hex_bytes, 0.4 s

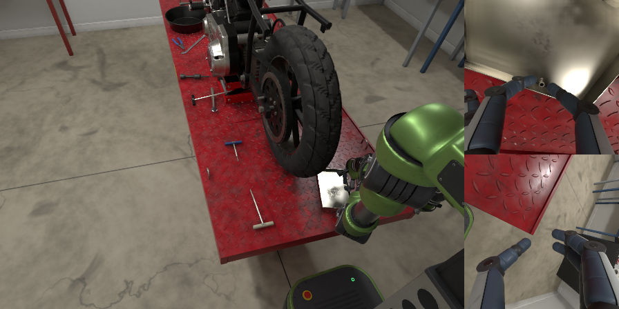R 799 1063 688, 36 77 53, 42 -64 64, 33, tips 0 -26 145, 12 24 147, -12 24 146. L 560 1159 827, 3 100 -1, -23 2 97, 60, tips 0 18 146, 12 -17 147, -12 -102 130. Base. Camera 1906, 2 76 65, 100 -2 0

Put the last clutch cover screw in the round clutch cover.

800800800800800800BCA8008008008008008008008008008008008008008008009428007C47F88008317FA800800800800800800
